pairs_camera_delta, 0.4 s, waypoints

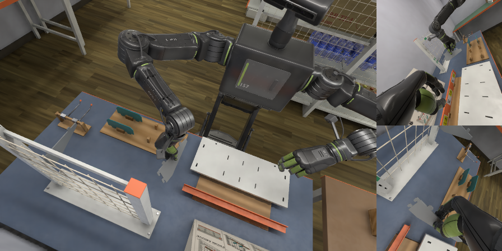R -55 116 723, 32 67 67, -84 -13 52, 0, tips 16 39 124, 25 52 126, 9 51 126, -10 43 56, -22 42 51. L 329 139 666, -38 56 74, 90 5 42, 11, tips 15 -34 124, 24 -59 125, 6 -60 125, -10 -40 66, -22 -39 59. Base. Camera 1632, 11 -55 -83

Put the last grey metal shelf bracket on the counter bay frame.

R: position x=-20 y=+27 z=-35 rotation rx=+16.1 ry=-21.1 rz=+8.1 thumb thumb_x=+1 thumb_y=+23 thumb_z=-10 index index_x=-3 index_y=-10 index_z=-4 middle middle_x=-4 middle_y=-12 middle_z=-7 ring ring_x=+0 ring_y=+0 ring_z=+0 little little_x=+0 little_y=+0 little_z=+0 | L: position x=+1 y=+0 z=+0 grip=+1 thumb thumb_x=+0 thumb_y=+0 thumb_z=+0 index index_x=+0 index_y=+0 index_z=+0 middle middle_x=+0 middle_y=+0 middle_z=+0 ring ring_x=+0 ring_y=+0 ring_z=+0 little little_x=+0 little_y=+1 little_z=+0 | base forward=+0 left=+0 turn_left=+0.0
